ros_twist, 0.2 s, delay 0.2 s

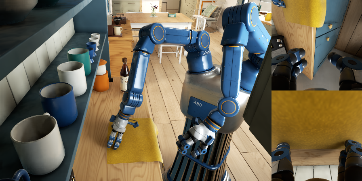R 616 -253 923, 33 -27 -90, 70 71 5, 115, tips 0 -73 115, 15 71 117, -15 69 119. L 539 97 1012, 49 -29 -82, -66 49 -57, 48, tips 0 36 116, 15 -34 117, -15 -34 117. Camera 1069 286 1588, -64 -57 -51, -66 75 1

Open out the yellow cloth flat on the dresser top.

right_twist: {linear: {x: 0.063, y: -0.060, z: 0.004}, angular: {x: 0.00, y: 0.00, z: 0.00}}
right_gripper: {position: 0.115}
right_thumb: {thumb_x: 0.000, thumb_y: 0.000, thumb_z: 0.005}
right_index: {index_x: 0.005, index_y: 0.000, index_z: 0.003}
right_middle: {middle_x: 0.000, middle_y: 0.000, middle_z: 0.000}
left_twist: {linear: {x: 0.000, y: 0.000, z: 0.000}, angular: {x: 0.00, y: 0.00, z: 0.00}}
left_gripper: {position: 0.048}
left_thumb: {thumb_x: 0.000, thumb_y: 0.000, thumb_z: 0.000}
left_index: {index_x: 0.000, index_y: 0.000, index_z: 0.000}
left_middle: {middle_x: 0.000, middle_y: 0.000, middle_z: 0.000}
